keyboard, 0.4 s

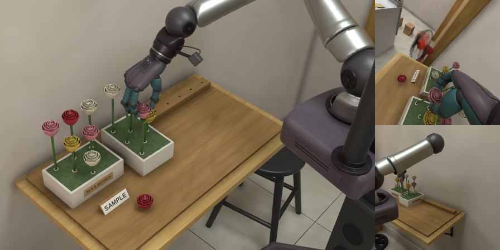R -52 838 1045, 0 100 0, -80 0 -60, 35, tips 15 22 124, 23 72 125, 6 72 125, -10 43 56, -22 42 51. Base. Camera 1848, 5 65 76, 100 -7 0

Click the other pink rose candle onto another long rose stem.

> a4 f5 w2 x15
